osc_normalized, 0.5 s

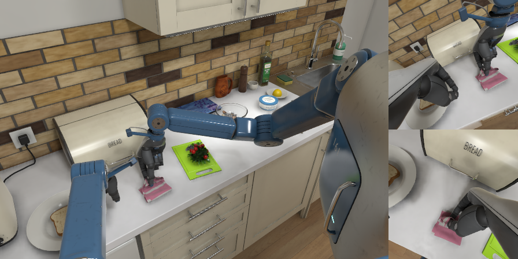R 709 -319 944, -22 54 -82, 60 -59 -54, 0, tips 22 56 175, 23 76 177, 10 64 89, -14 61 79, -31 60 72. L 773 -165 1020, -16 -16 -97, -72 69 0, 0, tips 20 -58 175, 25 -75 178, 9 -62 97, -14 -59 86, -30 -57 78. Camera 370 439 1765, 16 -80 -58, -98 -19 -2

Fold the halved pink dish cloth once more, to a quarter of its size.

[-0.029, 0.029, 0.009, 0.000, 0.000, 0.000, 1.00, 0.000, 0.000, 0.000, 0.000, 0.000, 0.000, 0.000, 0.000, 0.000, 0.000, 0.000, 0.000, 0.000, 0.000, 0.000, -0.002, 0.001, 0.002, 0.000, 0.000, 0.000, 1.00, 0.000, 0.000, 0.000, 0.000, 0.000, 0.000, 0.000, 0.000, 0.000, 0.000, 0.000, 0.000, 0.000, 0.000, 0.000]
